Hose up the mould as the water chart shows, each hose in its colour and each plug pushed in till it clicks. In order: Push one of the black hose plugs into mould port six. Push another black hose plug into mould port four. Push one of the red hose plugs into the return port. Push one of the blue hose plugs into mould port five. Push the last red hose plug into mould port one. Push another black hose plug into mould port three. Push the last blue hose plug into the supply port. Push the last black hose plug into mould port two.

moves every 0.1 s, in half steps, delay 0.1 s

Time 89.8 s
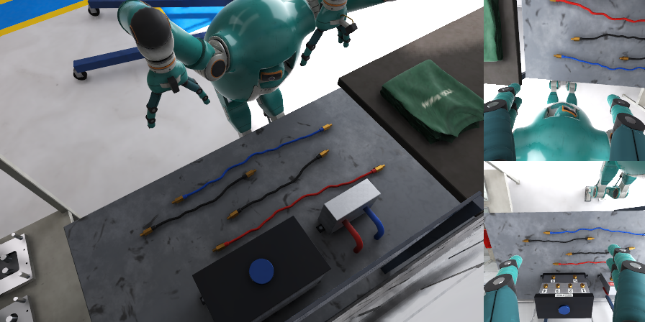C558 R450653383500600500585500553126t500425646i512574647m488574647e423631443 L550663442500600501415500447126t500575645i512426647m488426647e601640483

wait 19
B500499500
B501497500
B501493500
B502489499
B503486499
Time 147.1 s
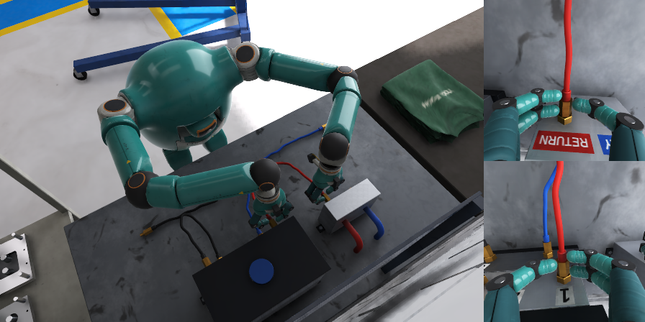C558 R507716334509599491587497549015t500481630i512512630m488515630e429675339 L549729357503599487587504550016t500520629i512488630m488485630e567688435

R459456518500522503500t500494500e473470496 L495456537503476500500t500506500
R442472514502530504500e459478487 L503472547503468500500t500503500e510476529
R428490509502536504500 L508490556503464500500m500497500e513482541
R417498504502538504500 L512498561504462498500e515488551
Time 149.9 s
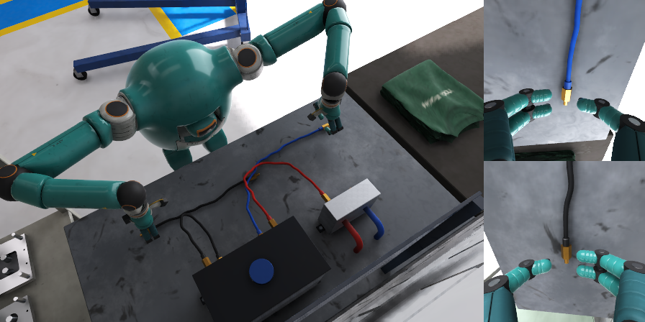C558 R411737338485599502553510416033t500474630i512524631m488524631e346673345 L562737432508599514453492588033t500526629i512475630m488476630e565670497

hold
R503524500498502499500 L502524510500504500500
R504546501498504499500 L505546519500508500500
R504548501 L503548515499508502500
R503538500 L501538506
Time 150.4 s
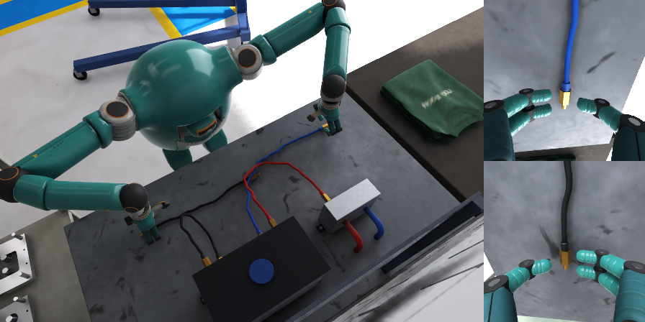C558 R411742338485599501552509415033t500474630i512524631m488524631e346675344 L562742434508599514455491589033t500526629i512475630m488476630e564670499

R501524498 L499526502500500500500
R503512500500500500500 L498512499
hold
R500502500i500501501 L500502500i500500501
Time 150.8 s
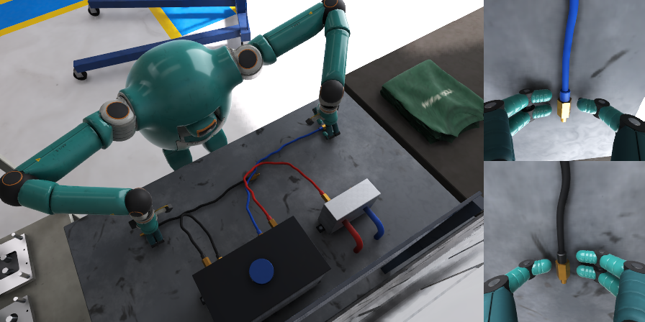C558 R412747338485599501552509415033t500474630i512523630m488524631e347677343 L562748434508599513457492590033t500526629i512476630m488476630e564670499

Ri500502501
hold
Rt500505500i500497501m500496500 Lt500495500i500503501m500504500
Rt500506500i500496501m500495500 Li500504501m500505500
Rm500495500 Li500504501
Rt500503500i500496501m500495500 Lt500497500i500504501m500505500
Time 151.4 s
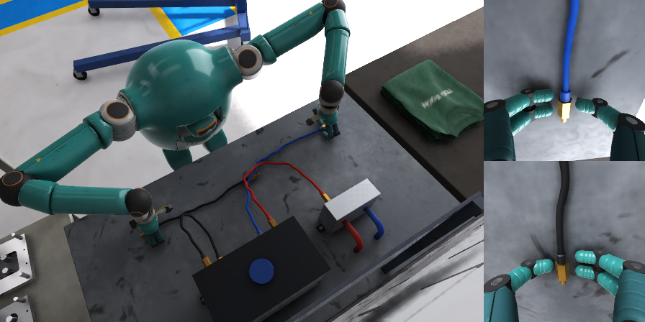C558 R412748338486599501552509415027t500478630i512521630m488522631e347677343 L562748434508599513457492590027t500522629i512478630m488478630e564670499

Rt500502500i500496501m500495500 Li500504501m500505500
Rt500502500i500496501m500495500 Lt500498500i500504500
Rt500503500i500496501m500495500 Lt500497500i500504500m500505500
Rt500504500i500496501m500495500 Lt500496500i500504500m500505500
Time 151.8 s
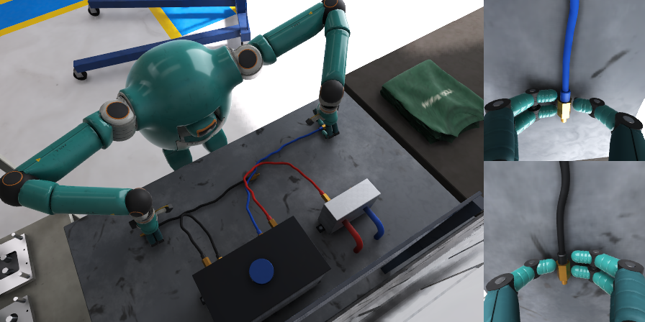C558 R412747338486599501552509415019t500481630i512517630m488516631e347677343 L562748434508599513457492590019t500520630i512483630m488484630e564670499

Rt500499500i500495501m500500499 Lt500496500i500504501
Ri500495500m500500499 Lt500501500i500504501m500499500
Ri500495500 Li500504501m500499500
Rt500502499i500500499 Lt500496498i500501499m500503499
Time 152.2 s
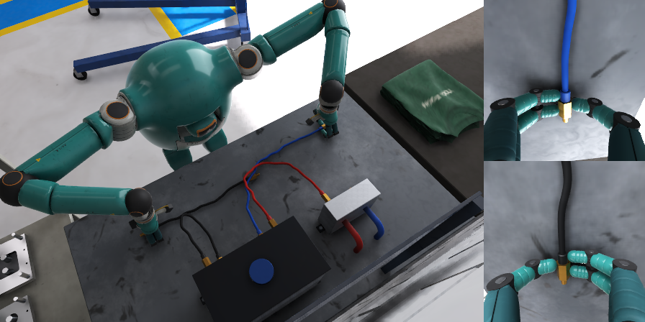C558 R412747338486599501552509415015t500481630i512512631m488515631e347677343 L562748434508599513457492590014t500518630i512487630m488486631e564670499

Rt500509496i500497498m500495498 Lt500488494i500505497m500509496
Rt500515492i500492495m500489495 Lt500483490i500510494m500514493
Rt500518489i500487492m500486492 Lt500483489i500512493m500514492
L500498500i500513493m500515492
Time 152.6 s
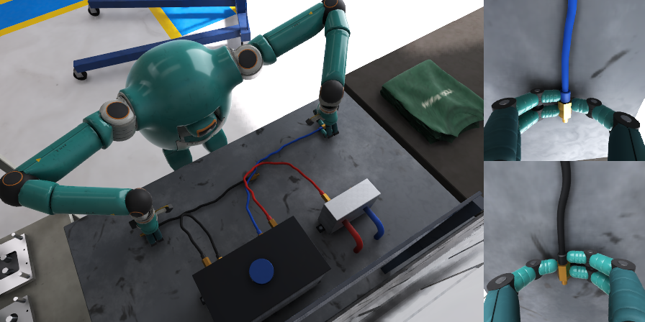C558 R412748338485599501552509415012t500483629i512511630m488514630e347677343 L562748434508599513457492590011t500515629i512488630m488487630e564670499

Rt500516491i500486493m500486493 L498482499500502500500t500484490
L498462496500504500500
Rm500486493 L499452489500514500500
Rt500516490 L499454479497526500500
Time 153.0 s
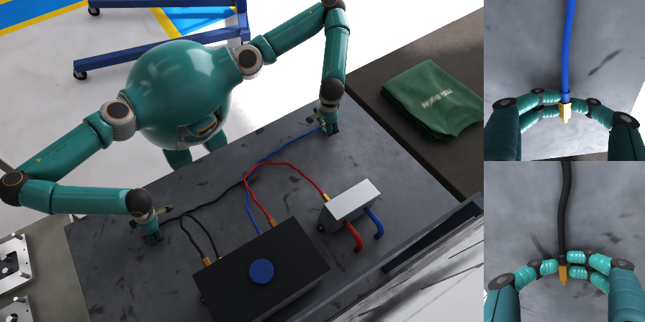C558 R412748338485599501552509415010t500484629i512510630m488513630e347677343 L562744434508599513458492590010t500515629i512489629m488488630e564670499

L500462469497532503500
L499468460497536503500
L498474455499536502500
L497478453497536500500
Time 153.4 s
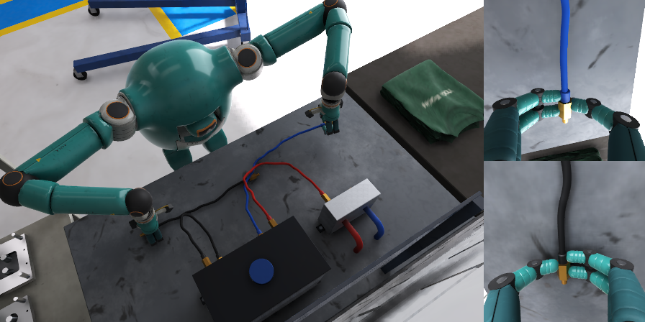C558 R412747338485599501552509415010t500484629i512510630m488512629e347677343 L562735427509599509480493598010t500515629i512489630m488488630e565670496

L497484453496536502500
L497486453496536502500
L498488452497536500500e512506460
L498488452497536500500e510506459
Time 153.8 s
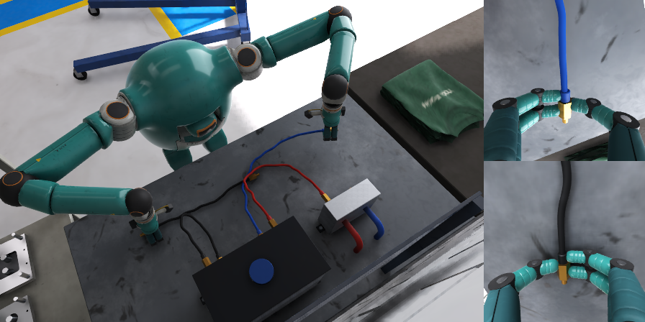C558 R412747338485599501552509415010t500484629i512510630m488512629e347677343 L561731417510599504507495600010t500515629i512489630m488488630e569674488

L496490451496536502500
L497496453497536503500
Ri500486491 L498498452496536502500
L496500451497536500500
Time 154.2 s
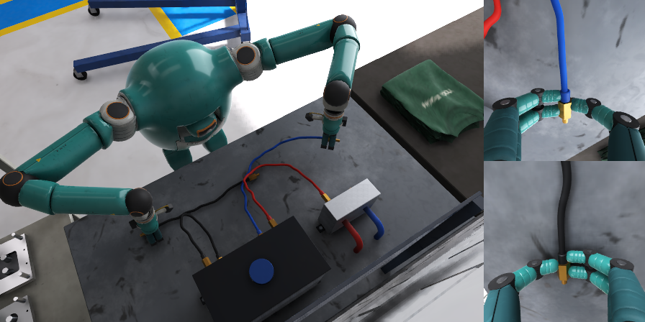C558 R412747338485599501552509415010t500484629i512510630m488512629e347677343 L561729406509600499534497594010t500515629i512489630m488488630e571676479

L496502451497536500500
L496504451496536502500
L496506451496536502500
L496508451497534500500
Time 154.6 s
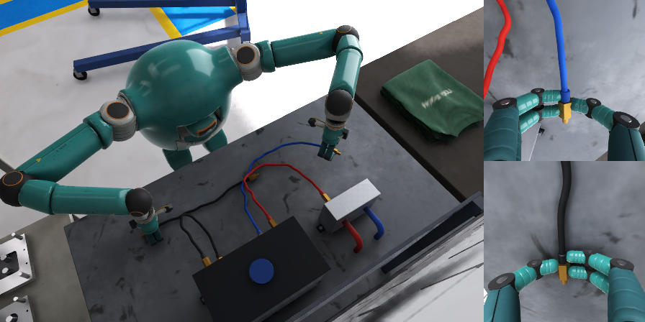C558 R412747338485599501552509415010t500484629i512510630m488512629e347677343 L560730395507600495559500581010t500515629i512489630m488488630e573679471

L498508452497536500500
L501508452497536503500
L505508453497534503500
L508508455497532500500
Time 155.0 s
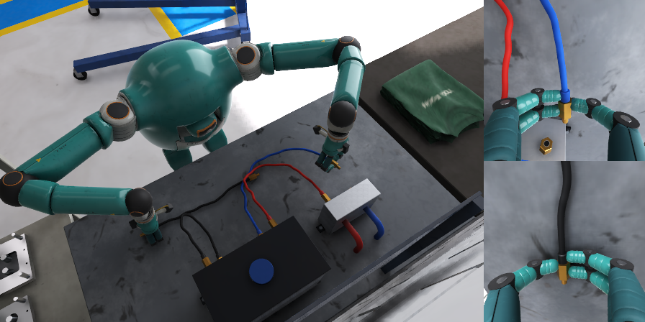C558 R412747338485599501552509415010t500484629i512510630m488512629e347677343 L559731384504600491579502562010t500515629i512489630m488488630e573683462

L514504457497522500500
L519500458497512500500
L516500471
L509500486
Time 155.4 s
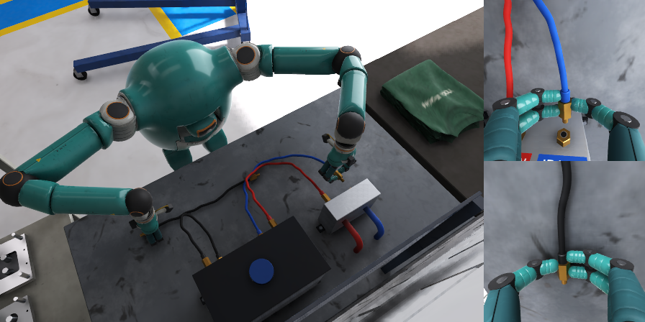C558 R412747338485599501552509415010t500484629i512510630m488512629e347677343 L562732374501599489588504547010t500515629i512489630m488488630e572686454

L504498495
L500500497
Lt500484490i500513492
hold
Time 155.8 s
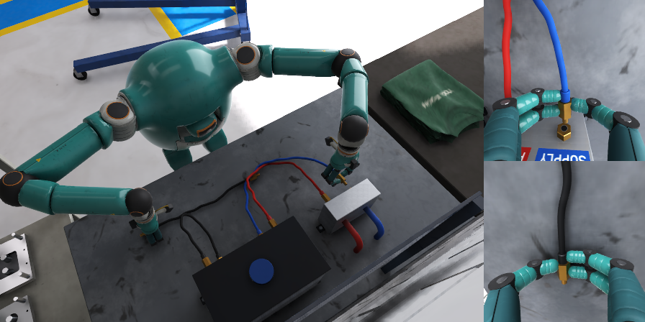C558 R412747338485599501552509415010t500484629i512510630m488512629e347677343 L563733372502599489588504547010t500515629i512489630m488488630e572686452

hold
L501500498500502500500
L502500494500504500500
L503502490500504500500
L504502488
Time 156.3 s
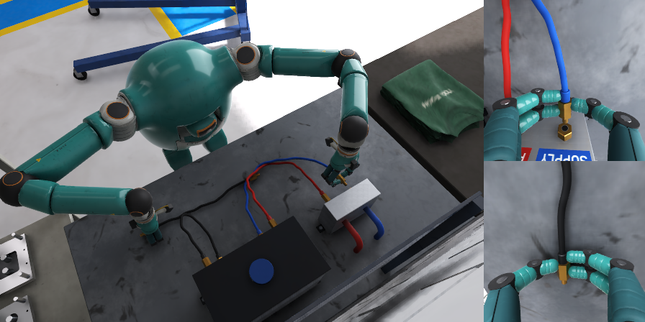C558 R412747338485599501552509415010t500484629i512510630m488512629e347677343 L563733372502599489589504546010t500515629i512489630m488488630e572686452

L506500489500502500500
L506498492e498494493
L505500491e498494493
Rt500516491i500485490 L505500491
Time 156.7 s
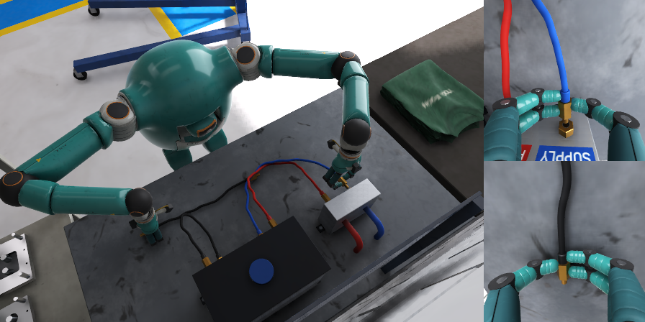C558 R412747338485599501552509415010t500484629i512510630m488512629e347677343 L564733370501599489589504545010t500515629i512489630m488488630e571686450

L506500489
L506498489
L504500488
L506500487
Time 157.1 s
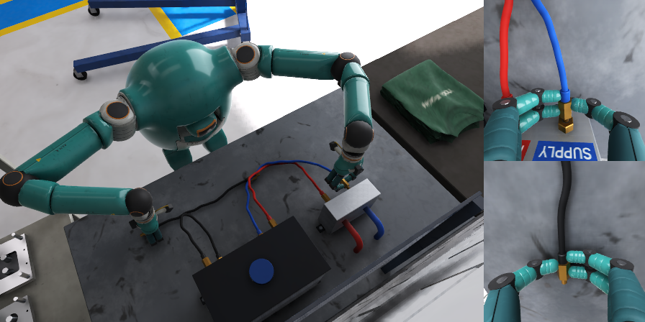C558 R412747338485599501552509415010t500484629i512510630m488512629e347677343 L566733368501599489589504545010t500515629i512489630m488488630e571686448

L507498485
L507498485
L508498484
L510500482
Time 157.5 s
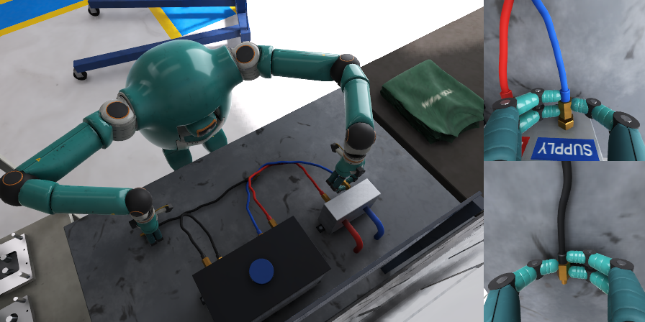C558 R412747338485599501552509415010t500484629i512510630m488512630e347677343 L566733366501599489589504545010t500515629i512488630m488488630e571686446

L508500481
hold
L504498488
L502498494
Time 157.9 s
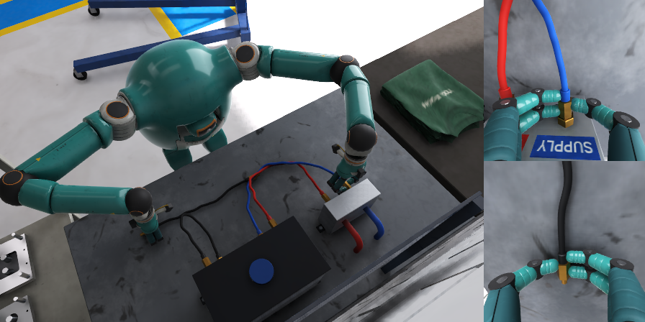C558 R412747338485599501552509415010t500484629i512510630m488512630e347677343 L567733366501599489589504545010t500515629i512489630m488488630e570687445

L500498497
L497498500
L496498505
hold
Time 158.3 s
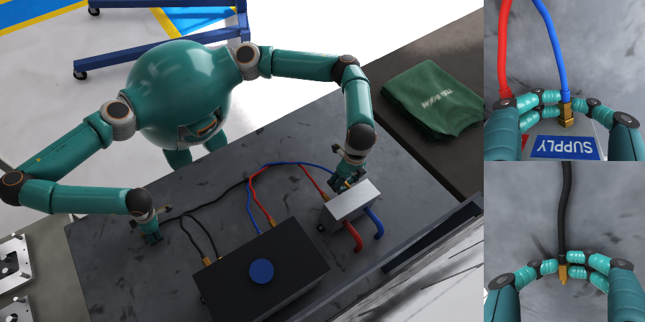C558 R412747338485599501552509415010t500484629i512510630m488512630e347677343 L567733366502599488589504545010t500515629i512489630m488488630e571686446

L495500503
hold
hold
L499500502t500489494i500508496m500509496
L502498501t500498499i500502499m500502499
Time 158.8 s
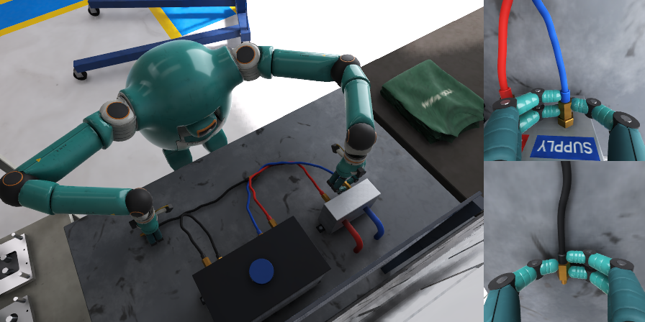C558 R412747338485599501552509415010t500484629i512510630m488512630e347677343 L567733366502599488589504545010t500515629i512489630m488488630e571686446

Lt500501500i500499500m500499500
L500496503t500503500i500498500m500498500
R498500499 L495480509t500503499i500497499m500497499
R498498499 L486462514500498500500t500506500i500494499m500494499
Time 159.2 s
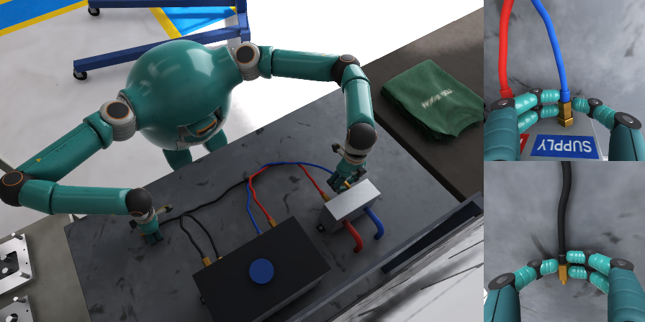C558 R412747338485599501552509415010t500484629i512510630m488512630e347677343 L567732366501599489589504545015t500518630i512486630m488485631e571686446

R498488499 L473452517501490498500t500508500i500490500m500490500
R494480498 L462454518503480500500
R484482492 L449464512503472500500t500503500i500494501
R470488486 L438480506503466500500
